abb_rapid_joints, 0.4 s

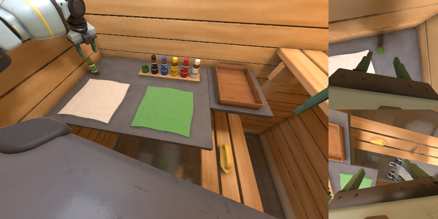R joints 149 58 -90 122 114 -101 -58, 400 -255 1022, 0 0 -100, -82 -57 0, 110. L joints 136 56 -102 60 78 -90 79, 607 589 934, 8 33 -94, 97 -24 0, 60. Torso joints 334. Base. Head 20 54. Camera 206 25 1224, 55 20 -81, 34 -94 0
T_ROB_R: MoveAbsJ [148.9,58.1,-89.9,122.2,114.5,-101.3,-58.2], vmax, fine, tool0;
T_ROB_R: g_MoveTo 110.0;
T_ROB_L: MoveAbsJ [135.7,55.8,-102.2,60.0,77.6,-89.6,79.1], vmax, fine, tool0;
T_ROB_L: g_MoveTo 60.2;
Set_torso [333.6];
Set_base [0.0,0.0,0.0];
Set_head [20.0,54.5];

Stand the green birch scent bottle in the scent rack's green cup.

T_ROB_R: MoveAbsJ [149.0,58.1,-89.9,122.2,114.5,-101.4,-58.2], vmax, fine, tool0;
T_ROB_L: MoveAbsJ [133.7,56.1,-101.9,56.5,77.0,-88.8,81.7], vmax, fine, tool0;
Set_base [0.1,0.0,0.0];
